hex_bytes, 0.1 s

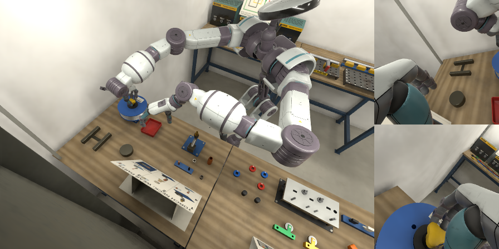R -322 867 824, 0 100 1, 28 -1 96, 34, tips 10 32 152, 36 86 154, 9 87 153. L -110 715 544, -13 99 -3, 97 13 18, 111, tips 21 8 153, 30 -124 155, 5 -124 155. Base. Camera 1000, 5 80 59, 100 -6 0

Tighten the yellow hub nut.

8008008007FF800883D75800800800800800800800800800800800800800800800102800800800800800800800800800800800800
